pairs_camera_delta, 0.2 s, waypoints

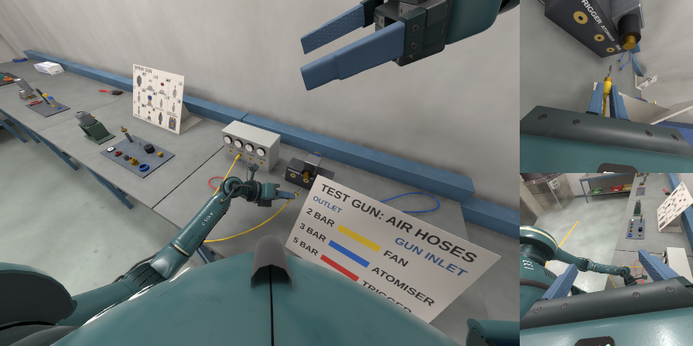R 61 -135 198, -88 20 43, 15 -74 66, 110. L 103 80 598, 90 17 39, 42 -20 -88, 13. Base. Head 3 47. Camera 572, 0 -68 -73

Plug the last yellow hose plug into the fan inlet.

R: position x=+0 y=+0 z=+0 rotation rx=+0.1 ry=+0.0 rz=+0.0 | L: position x=+28 y=+0 z=+5 rotation rx=-4.0 ry=-2.2 rz=-8.2 grip=-13 | base forward=+0 left=+0 turn_left=+0.0 | head pan=+0.1 tilt=+0.0
